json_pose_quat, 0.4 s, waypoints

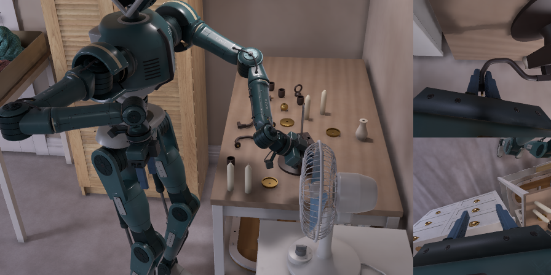R 317 -376 1071, 9 2 -100, -29 96 -1, 60. L 645 84 938, 65 51 -56, -46 85 25, 13. Base. Camera 1048 -1286 1940, -43 72 -54, 87 49 -3
{"right": {"position": [0.317, -0.376, 1.071], "rotation": [0.044, -0.146, 0.988, 0.004], "gripper": 0.060}, "left": {"position": [0.645, 0.084, 0.938], "rotation": [0.415, -0.160, 0.868, 0.219], "gripper": 0.013}, "base": [0.000, 0.000, 0.000]}

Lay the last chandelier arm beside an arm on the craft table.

{"right": {"position": [0.316, -0.376, 1.071]}, "left": {"position": [0.645, 0.084, 0.966], "rotation": [0.413, -0.160, 0.868, 0.224], "gripper": 0.009}}
